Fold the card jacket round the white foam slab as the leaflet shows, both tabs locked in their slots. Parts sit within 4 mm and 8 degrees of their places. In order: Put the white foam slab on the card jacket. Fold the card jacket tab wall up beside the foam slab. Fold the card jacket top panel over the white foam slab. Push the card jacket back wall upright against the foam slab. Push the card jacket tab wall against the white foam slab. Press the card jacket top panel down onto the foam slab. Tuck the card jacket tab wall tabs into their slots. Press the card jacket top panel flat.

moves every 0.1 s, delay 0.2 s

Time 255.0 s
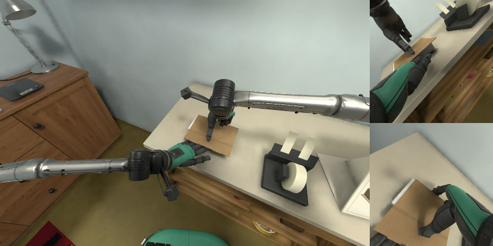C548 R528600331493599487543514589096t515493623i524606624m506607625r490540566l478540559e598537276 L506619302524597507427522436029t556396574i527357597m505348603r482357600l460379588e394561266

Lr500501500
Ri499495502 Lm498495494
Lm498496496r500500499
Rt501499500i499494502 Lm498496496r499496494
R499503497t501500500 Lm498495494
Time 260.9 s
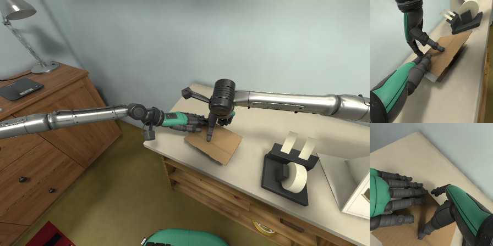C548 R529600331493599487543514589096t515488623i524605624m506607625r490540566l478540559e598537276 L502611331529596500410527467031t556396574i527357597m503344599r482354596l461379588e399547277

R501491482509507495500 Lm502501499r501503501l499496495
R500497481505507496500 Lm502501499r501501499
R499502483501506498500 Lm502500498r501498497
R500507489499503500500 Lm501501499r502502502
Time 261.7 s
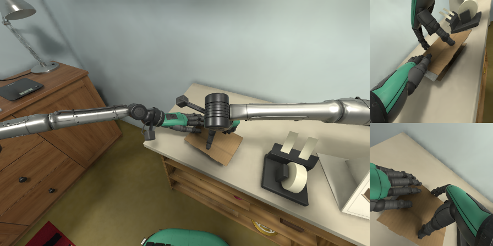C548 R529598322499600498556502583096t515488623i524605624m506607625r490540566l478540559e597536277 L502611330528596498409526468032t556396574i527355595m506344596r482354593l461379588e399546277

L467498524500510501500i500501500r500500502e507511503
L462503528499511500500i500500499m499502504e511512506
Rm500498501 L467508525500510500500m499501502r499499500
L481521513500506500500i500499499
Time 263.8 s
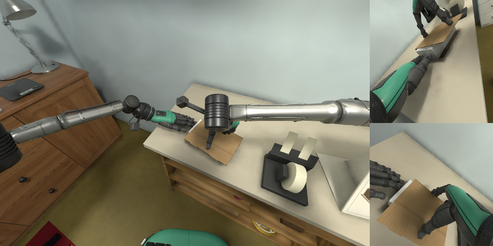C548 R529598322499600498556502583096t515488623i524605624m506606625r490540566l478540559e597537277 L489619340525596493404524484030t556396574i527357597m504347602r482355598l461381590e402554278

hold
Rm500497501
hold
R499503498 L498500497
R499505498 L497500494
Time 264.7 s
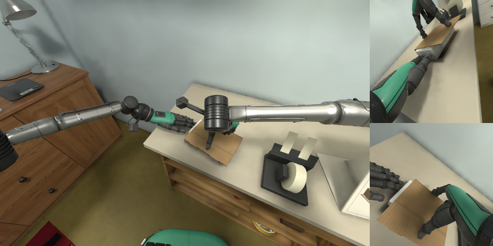C548 R529598322499600499556501583096t515488623i523606624m506607625r490540566l478540559e597537277 L488619338525596494404524484030t556396574i526357597m504347602r482355598l461380588e400554277

R497505495 L503500497
R497505495 L502500497
R498505495i501500500m501495502 L502500497
L501501498
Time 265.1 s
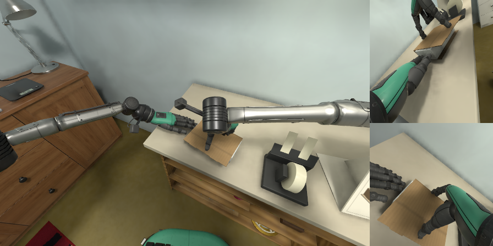C548 R528598321499600500556501583096t515488623i523606624m506608625r490540566l478540559e596537277 L489619337525596493404524484030t556396574i526357597m504347602r482355598l461379588e400554277

hold
Rm501494502
hold
L496498502e508500507
Rm500494502 L491495506
L491488505
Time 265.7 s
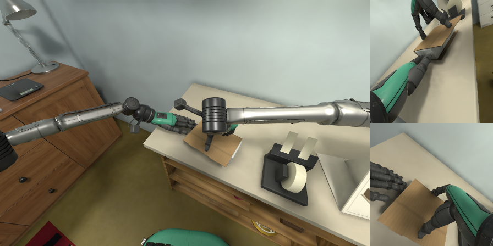C548 R528598321499600500556500583096t515488623i524606624m507607625r490540566l478540559e596537277 L490619337525596493404524484030t556396574i527357597m504347602r482355598l460379588e400554277

Ri499500500m500493502 L495480500500499500500
L499476495500498500500
L501476493500497500500
L508484488500495500500
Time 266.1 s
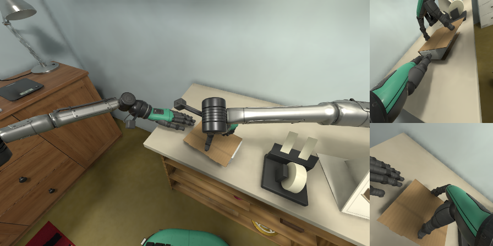C548 R528598321499600500556500583096t515488623i524605624m506607625r490540566l478540559e596537277 L487614339526596494404524483030t556396574i527357597m504347602r482355598l460379588e399551276

Rm500493501 L520492481500493500500e502493504
L529499476500492500500e506492508
L533499476500492500500
L524504481500495500500
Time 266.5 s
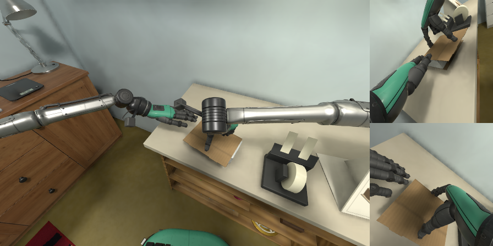C548 R528598321499600500556500583096t515488623i523605624m506606625r490540566l478540559e596537277 L492607333526596496406524475030t556396574i527357597m504347602r482355598l460379588e396545275

Rm500495501 L511510491
Rm500496501 L502515497l500501500
Ri501501500 L499516498
L499513498
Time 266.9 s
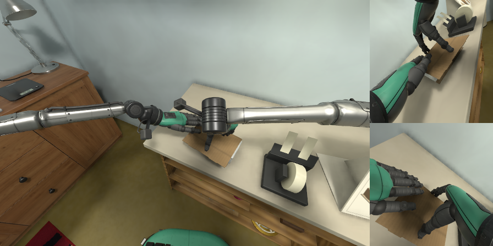C548 R528598321499600500556501583096t516488623i523605624m506605625r490540566l478540559e596537277 L500609327526597497408524469030t556396574i527357597m504347602r482355598l460379588e397545276

L499512497m500502503l499496495
R500500498m500495502 Lm500503504r500504504
R501493499497501501500m500495502 L500508498r500505505
R503494504496504503500 Li500502502m500505506r500506507
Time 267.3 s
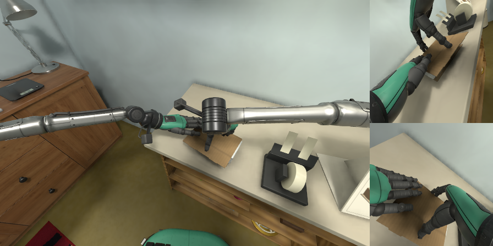C548 R528598321499600500556501583096t516488623i524606624m506606625r490540566l478540559e596537278 L501612327529596499409527469033t556396574i527355595m504342597r482351592l461381590e397547276

R505500509495506504500i499499500m500499500 Lm500505507r500504505
R505506508493504505500m500503499 L499507497i500502503m500506508r500504505
R503507505493502505500m500504498 Lm500507508r500505506
R501506501495501504500m500504499 Lm500507508r500506507
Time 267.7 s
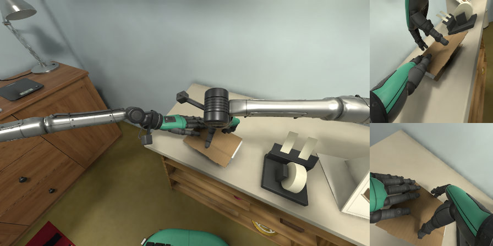C548 R529597323495600494560508579096t516488623i524605624m506602627r490540566l478540559e597537277 L501612327529596499409527469033t556396574i526356595m504342597r482351592l460380588e397547276

Lm500507508r500506508
Li501503503m500509510r500507508
R500501500 Lm500509510r500508509
Li501502502m500510511r501509510
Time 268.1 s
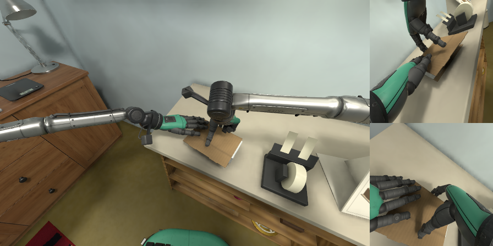C548 R529598323491599488561515578096t516488623i523606624m507606625r490540566l478540559e598538276 L501612328529596499409528469032t556396574i526356596m504343598r482352593l460380588e397547276

Li500502502m500510511
Lm500510511r500509510
Lm500511511r500509510
Lm499511511r500510511
Lm499511511
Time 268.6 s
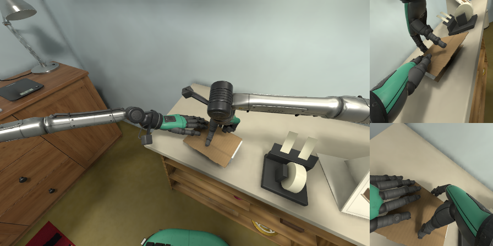C548 R529599324491599488561515578096t515488623i523605624m507607625r490540566l478540559e598538276 L501611328530595500409528470030t556396574i527358598m505345600r482354596l460379588e397547276

R500503499501500500500 Li500500501m499511511r500510510
R499508499503500498500 L497510496r500510510
R498511498505500495500 L497509496i501500500m499511511
R497511497508500493500 Li500499498m500511512
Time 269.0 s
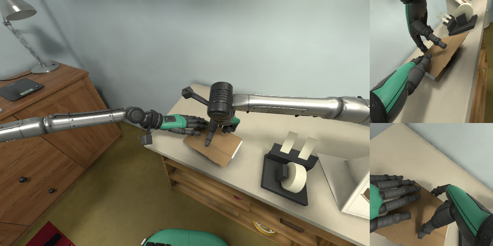C548 R529599324491599489561514578096t515488623i523605624m507607625r490540566l478540559e598538276 L501611328530595500409529470030t556396574i527357598m504346601r482354597l460379588e397547276

R498510497510499492500 L497508497i500499499r501510510
R498511497511500491500 L497505497
R499513496511500491500 L498502497i500497496
R499512498511500491500e483499509 L498499497m500509509
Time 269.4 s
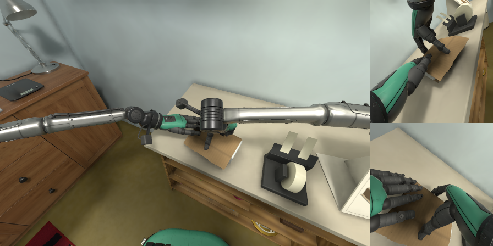C548 R529603324502600503561497579096t515485621i523605624m507607625r490540566l478540559e593539279 L501610328530595500409528470029t556396574i527357598m504347603r482356598l460379588e396547276

R500511498510500492500t500506502e481492510 L497495497m500509509
R500508499508500494500e484492508 L496493496i500499498m500507506r500506505
R500506499505500496500t500508503i501499501e488495506 L496493495i500499498r500505505
R501503499501500498500t501508502e493495503 L496495494i500498497m500502501r500500501l500501500
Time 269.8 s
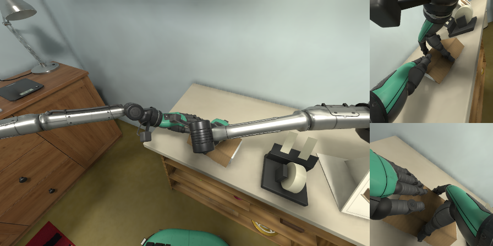C548 R529606323512598516560480578096t515484621i523608623m507607625r490540566l478540559e588536282 L500607327528596498408526469026t556396574i527358599m504353609r483362605l460379588e396545275

R501501500498500501500i501496501e498495501 L495497492i500498497m500496496r500494495
R501498500497500502500t501506501i500494502 L494499491m500492492r500493493l500498497
R501497499497500502500t501504501i500493502 L494502491m500492492
Rt500501501i499492503 L495503493r500496495
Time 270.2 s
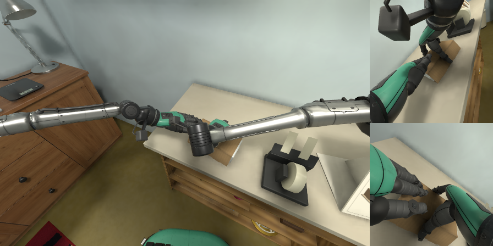C548 R529605323511598515560481578096t515485621i525610622m507607625r490540566l478540559e587533282 L498606324526596497408524469026t556396574i526359600m504352607r483359602l461382591e394543273

R500501499t500499500i499490503 L497506494
R500503498502501499500i499489504 L499509495
R500504498503501498500i499489503 L500510497
R500504498502500498500t500504502i499489503 L500510498e508504507
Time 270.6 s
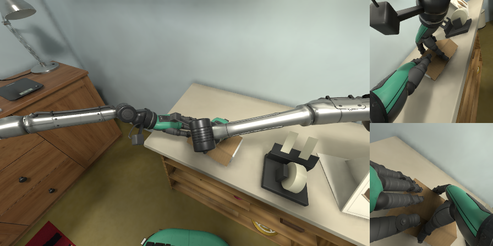C548 R529605323511598515560482578096t515480619i524607624m507607625r490540566l478540559e587533282 L496608322526596497408524469029t556396574i526359600m504347602r482355597l461380589e392544271

R500503499502500498500i499488503 L500508498
Ri499488503 Li500499498
Ri499487503 Li500498497
Li500498496r500502502
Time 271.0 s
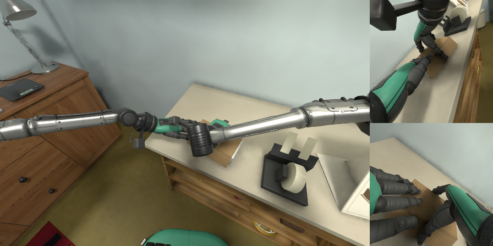C548 R529606324513598517560478577096t514479618i524604624m507607625r490540566l478540559e586534283 L496610322527596498408525469029t556396574i526359600m504345600r483354596l461380589e393545272

Li500497496m500502502
Rt501510505i500492502m500495500 L500501499i500497495
Ri500496501 L500496499i501497495m500502503r499502503
R500502499t501510505i500497501m500495500 L500493499m500502503
R501502500t501513505i500494502m500499500 L501494499i500499499m500501502
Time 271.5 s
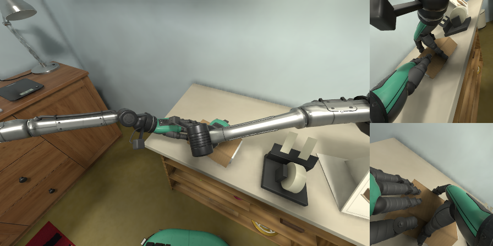C548 R529606324513598517560478577096t514480619i524603625m507604625r490540566l478540559e586534283 L496610322527596498408525469029t556396574i526358599m504346601r483355596l461380588e393544272

R502501501500500500500t500526507i499484503m500492501r500500498l501500499 L501497499m500500499r500500499
R502501501t501540507i499476504m500484501r500500497l501500497 L501500498
R502501501t501544505i498472503m500481500 L500502498i500499498
Rt502542506r500500497 L500505498m500499499
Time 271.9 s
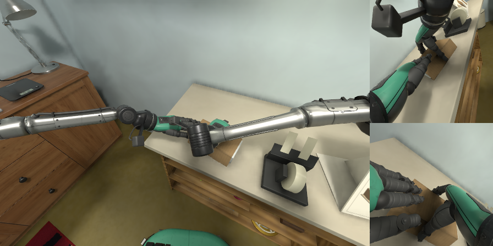C548 R529605324513598517560479577096t514485621i524604624m507601625r490540565l479540559e587533282 L496608322526596497408524469029t556396574i526357598m504348603r482356599l461379588e393544272

Rt501538504i498475503r500500497l501500498 L500506499r500499500
Rt501537504l501501498 Li500500499
Rt500535504i499478503m499484500r500500497l500501498 Lr501501501
Rl500500498 Li501497496r501501501
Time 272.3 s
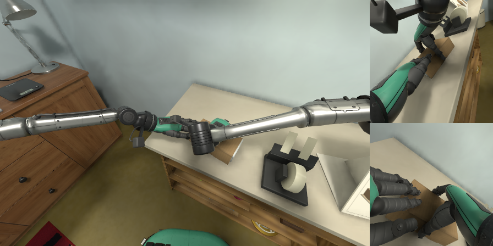C548 R530605324513598517560479577096t515488623i524601625m507600626r490540561l479540556e587533282 L496609322526596497408524469029t556396574i526359600m505346601r482355597l461379588e393544272

Rt501538504i499477503m499483500r500501497l500500498
R500501499499499500500t501542504i498475503m500481500l500501498 L500499498i501496494
R500499499497499502500r500501498l500501498 L500495498
R500497499497500503500r500501498 L501493498i500497496
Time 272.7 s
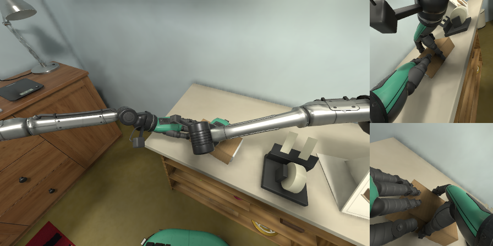C548 R530605324513598517560479577096t514488623i524601625m506599626r490540558l479540553e587533282 L496609322526596497408524469029t556396574i527359600m505346601r483355597l461379588e393544272

R501498499498500502500i499473502m500481499l500501499 L501494499i500500499
hold
R501500500i498472503r499502499
R500501500 L500502498i500499499
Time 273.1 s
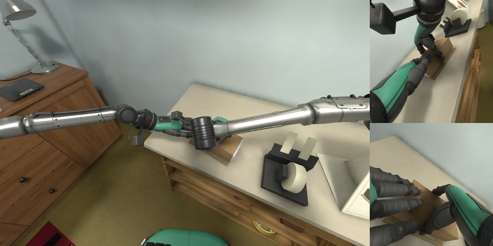C548 R530604324510599513560484578091t514494625i524601625m507598626r490541556l478541551e588533281 L496607322526596497408524469029t556396574i527359600m505346602r483355598l461379588e392543272

R500503499502500498500 L500505498i500496495
R500505498503500497500t502535502i498472502 L500508498
R500504498503500498500 L500510498l500501500
R500503499502500499500 L501508498
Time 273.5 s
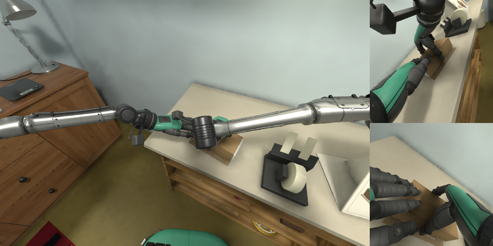C548 R530605325511598514560482578091t513494625i524601625m507598626r489543556l478542551e588533282 L496608322526596497408524469028t556396574i526360601m505346602r483355598l461379588e393544272

R500503499 Li500497496r499500500
Ll499496495
Li500497496
Rt503534503i498473502m499481499 L500503498i501497495m499501502r499501501
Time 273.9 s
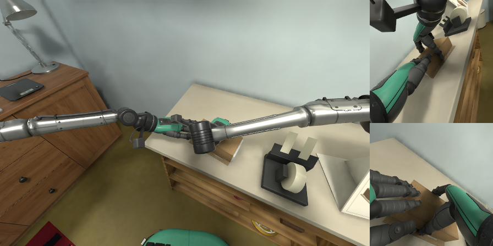C548 R530605325513598517560479577090t513493624i524600625m507597626r489543556l478542551e587533282 L497610322527596498408525469029t556396574i526359600m505346601r483355597l461382591e393545272

L500504498i501497495
L500507498i501497495
R499503498 L500509497i500498495m500501501r500502502
R498503497 L499509496i500498495
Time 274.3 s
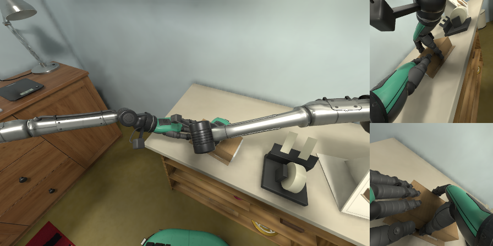C548 R530605325513598517560479577091t513493624i524600625m506597626r489543556l478542551e587533282 L496610322527596498408526469030t556396574i527357598m504345600r482354596l461380588e393545272

R498503496t502520503i499483502m500489500 L498507496i500501498r500503504
R497503495t500503501i500497501m500498500 L499505496i500500499r499503504
R497503495t500499500i500501500m500501500 L499503497i500502503m500504505r499504505
R497502495t500498500 L499501498i500501503m500505506r499506507
